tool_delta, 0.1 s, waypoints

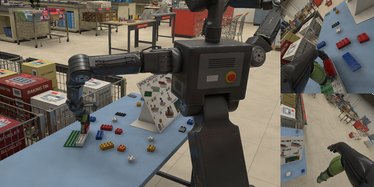R 407 254 1690, 0 100 0, -29 0 96, 96, tips 15 -12 123, 21 106 124, 4 106 125, -13 107 122, -28 104 102. L -277 704 1350, 1 100 -1, -6 -1 -100, 57, tips 14 -9 124, 23 -82 125, 6 -82 125, -10 -43 56, -22 -42 51. Base. Camera 748, 1 35 94, 100 -2 0

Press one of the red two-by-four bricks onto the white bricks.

R500500500500500500500 L501501503501501500486t502462491i499518497m500519496r500501500l500500500 B500500500
